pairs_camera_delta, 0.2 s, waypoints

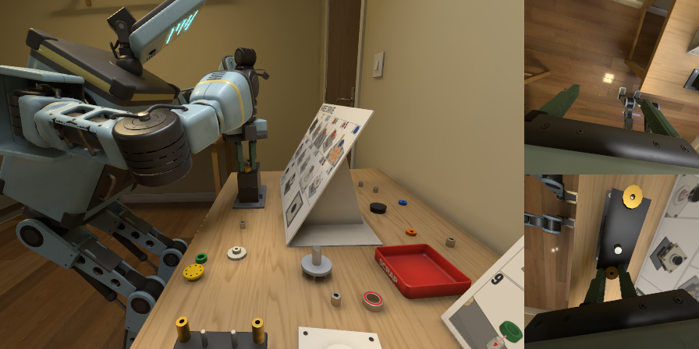R -42 -24 672, 4 95 32, 91 -16 37, 23. L -61 -294 1087, 5 95 30, -5 31 -95, 110. Base. Camera 297, -5 -95 -30

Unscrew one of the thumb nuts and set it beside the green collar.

R: position x=+0 y=+0 z=+0 rotation rx=-0.4 ry=-19.0 rz=-6.2 grip=-6 | base forward=+0 left=+0 turn_left=+0.0
